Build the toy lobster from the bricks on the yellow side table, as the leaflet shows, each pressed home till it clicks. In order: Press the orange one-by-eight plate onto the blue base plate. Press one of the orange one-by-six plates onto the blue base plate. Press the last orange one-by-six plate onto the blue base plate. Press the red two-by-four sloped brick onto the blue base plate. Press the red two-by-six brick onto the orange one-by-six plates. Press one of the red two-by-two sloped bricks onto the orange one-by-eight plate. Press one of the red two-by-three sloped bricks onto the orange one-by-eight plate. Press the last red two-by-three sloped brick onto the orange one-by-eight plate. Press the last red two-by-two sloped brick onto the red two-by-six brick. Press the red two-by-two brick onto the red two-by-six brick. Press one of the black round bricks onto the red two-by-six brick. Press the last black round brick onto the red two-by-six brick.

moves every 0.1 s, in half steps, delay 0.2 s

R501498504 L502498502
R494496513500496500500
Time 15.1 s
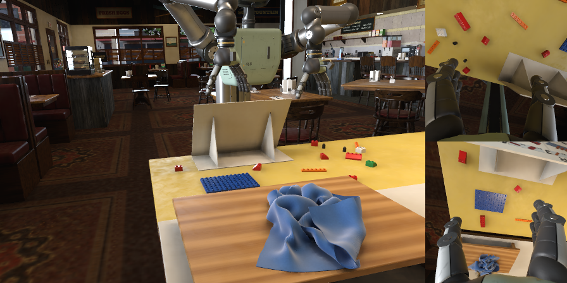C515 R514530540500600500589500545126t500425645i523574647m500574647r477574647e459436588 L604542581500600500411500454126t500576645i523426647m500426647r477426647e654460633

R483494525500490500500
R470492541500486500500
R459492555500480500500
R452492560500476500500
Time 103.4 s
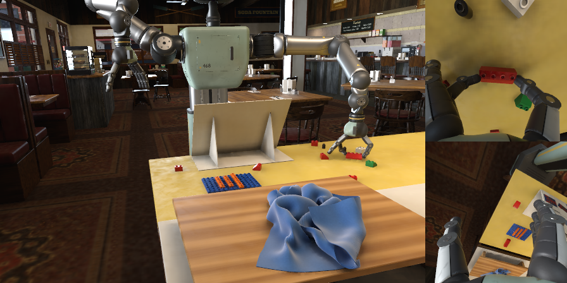C515 R418526558500600500574500567126t500425645i523574647m500574647r477574647e378438620 L650608576500600500588500452057t500541641i523406636m500466637r477405636e649494637

Lt500480494i500507504r500507504
L500496502i500507504m500525491r500507504
L500492502i500507504r500507504
L500486502i500507504r500506503
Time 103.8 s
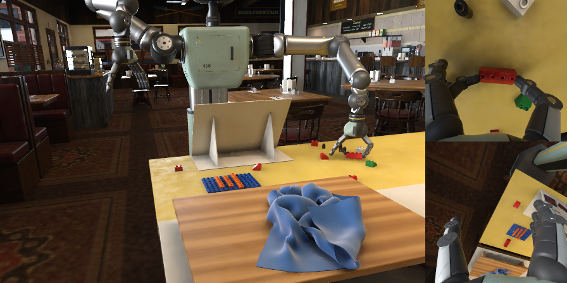C515 R418526558500600500574500567126t500425645i523574647m500574647r477574647e378438620 L650608576500600500588500452057t500540639i523414641m500465636r477414641e649494637

L498480502
L498478502
L498476502r500502501
L498476502
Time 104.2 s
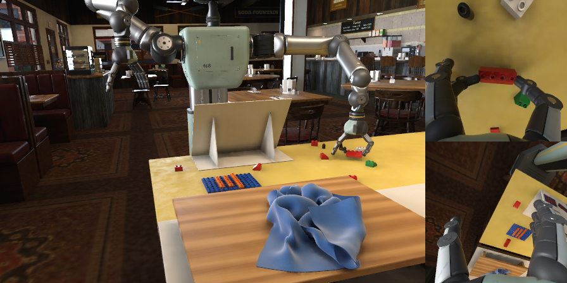C515 R418526558500600500574500567126t500425645i523574647m500574647r477574647e378438620 L650605576500600500588500452057t500540639i523421645m500465636r477420644e649493638

L498480502
L500484502
L500486502
hold
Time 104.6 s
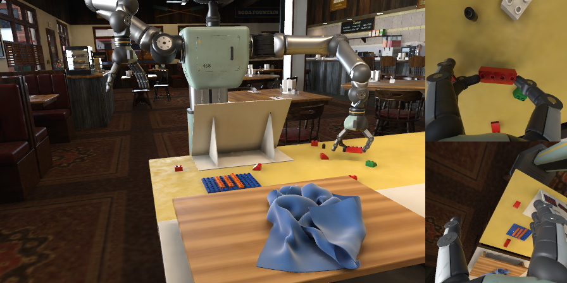C515 R418526558500600500574500567126t500425645i523574647m500574647r477574647e378438620 L650600576500600500588500452057t500540639i523422645m500465636r477422645e649492640

L498496502
hold
hold
hold
L498480502
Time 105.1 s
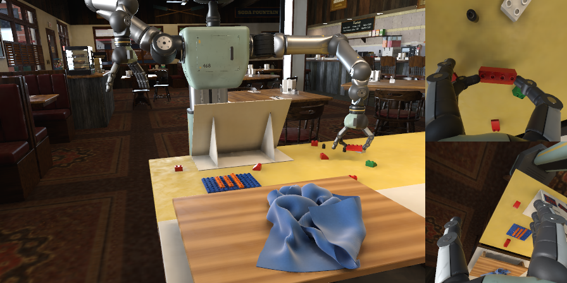C515 R418526558500600500574500567126t500425645i523574647m500574647r477574647e378438620 L650599576500600500588500452057t500540639i523422645m500465636r477422645e649492640

L491464496500502500500
L463468483500506500500
L436484470502510500500
L424490461502512500500
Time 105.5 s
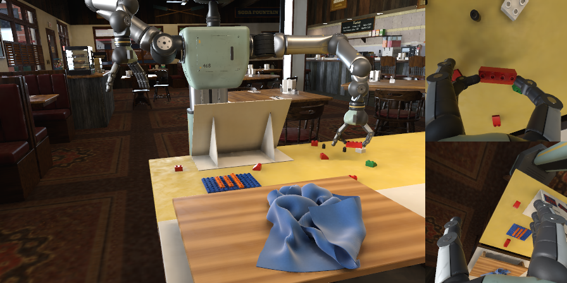C515 R418526558500600500574500567126t500425645i523574647m500574647r477574647e378438620 L647594574500600500587500451057t500540639i523422645m500465636r477422645e649491640

L422494459502514500500e493488440
L421494457500514500500
L420494459500512500500
L420494461500512500500
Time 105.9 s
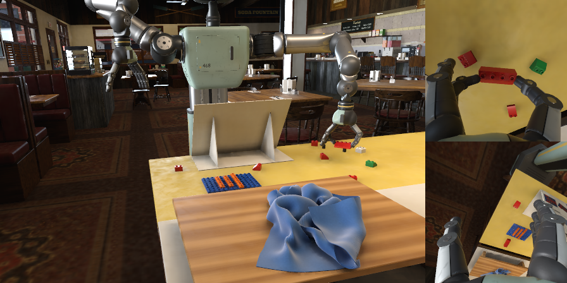C515 R418526558500600500574500567126t500425645i523574647m500574647r477574647e378438620 L630593565500600501582500442057t500540639i523422645m500465636r477422645e647489628

L422494461500512500500
L422494459500514500500
L422494459500514500500e469490425
L422494461500512500500
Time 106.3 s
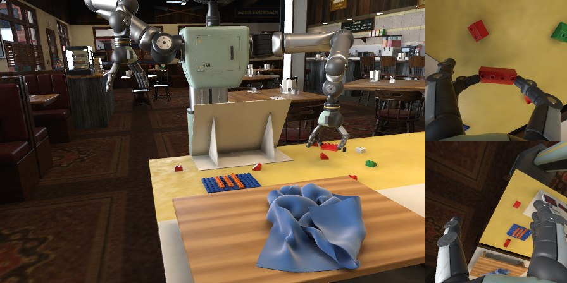C515 R418526558500600500574500567126t500425645i523574647m500574647r477574647e378438620 L613592556501600501576500435057t500540639i523422645m500465636r477422645e643489613

L423494463500512500500
L423494463502514500500
L422492461500514500500
L421494463500512500500
